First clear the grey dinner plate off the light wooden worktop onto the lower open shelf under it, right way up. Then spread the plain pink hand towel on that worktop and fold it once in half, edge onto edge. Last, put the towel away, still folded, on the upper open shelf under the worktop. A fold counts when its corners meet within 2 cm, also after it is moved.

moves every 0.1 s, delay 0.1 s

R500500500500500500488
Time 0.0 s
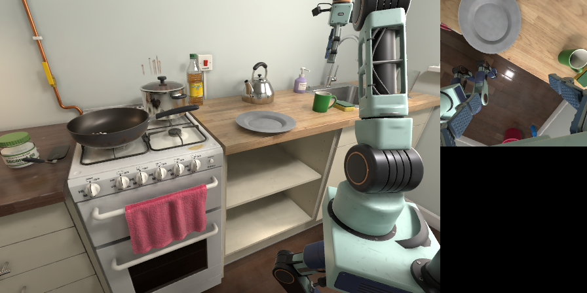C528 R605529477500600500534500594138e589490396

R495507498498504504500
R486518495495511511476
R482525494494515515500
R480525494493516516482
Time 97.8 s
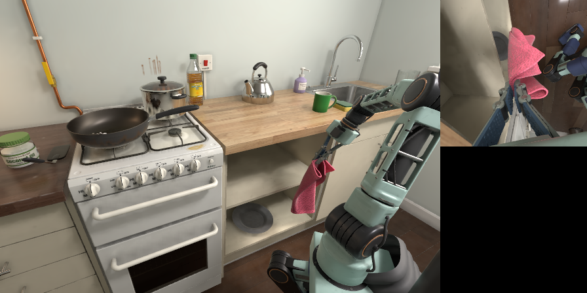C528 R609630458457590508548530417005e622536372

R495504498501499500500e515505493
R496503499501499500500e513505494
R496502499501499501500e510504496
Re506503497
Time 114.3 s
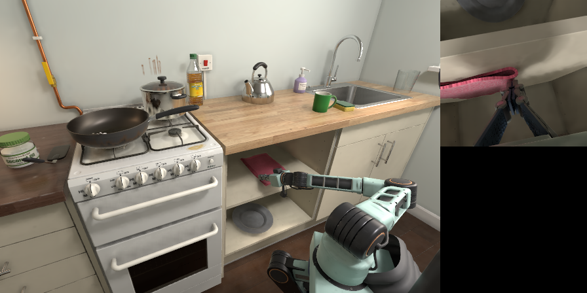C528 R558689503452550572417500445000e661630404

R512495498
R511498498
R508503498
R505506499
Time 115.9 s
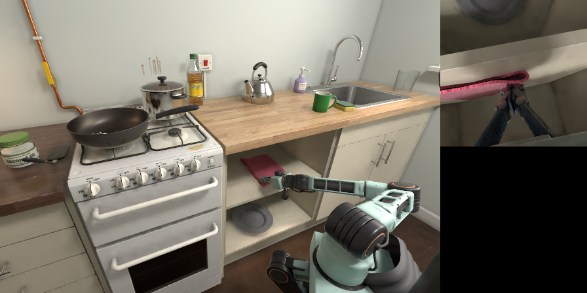C528 R559691500452550573417501445000e663632401

R500492500
R501483500500500500515
R508480499
R517481497500500501539
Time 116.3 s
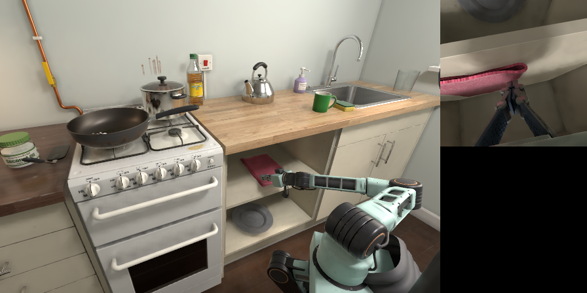C528 R559686500452550573417501445000e663629401

R525481495501500501500
R531481495501500501540
R533482495501500501534
R534483494501500501540
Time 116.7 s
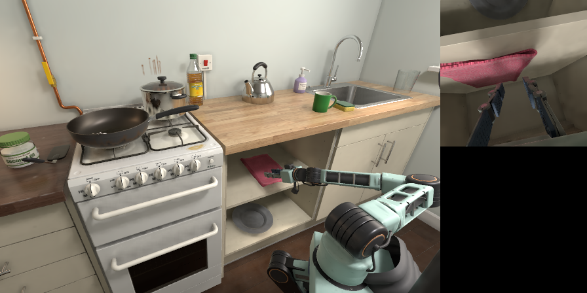C528 R571678498452548573416500445052e668619394

R532483494502499500530
R533482494502499500540
R533482494501500501500
R533483495501500501536
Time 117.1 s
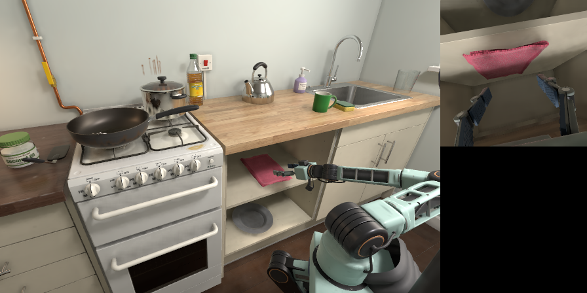C528 R586669496451546574417500445109e673607382

R532483495501500501500
R530484495501500501500
R518490497
hold
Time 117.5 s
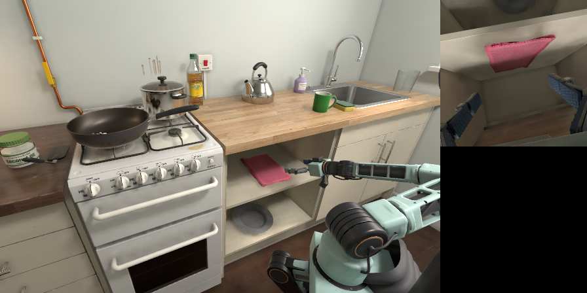C528 R600662494451544575416500445138e674595372

R500500500
hold
hold
hold
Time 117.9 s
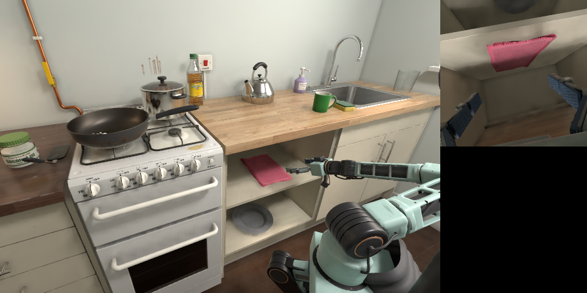C528 R600662494451544575416500445138e674594371

hold
hold
hold
hold
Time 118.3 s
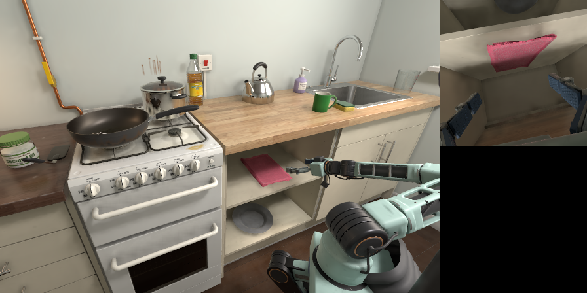C528 R600662494451544575416500445138e674594371

done
